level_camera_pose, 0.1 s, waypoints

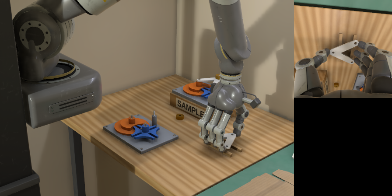R 234 638 1158, 0 100 0, -76 0 -64, 73, tips 0 -53 176, 30 52 178, 0 44 178, -30 50 178. Base. Camera 674, 0 41 91, 100 1 0
R558660540500600500424500436073t500500500i500500500m500500500r500500500 B500500500

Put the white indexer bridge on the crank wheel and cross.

R558658539500600500423500437074t500502500i500496500m500502501r500497500
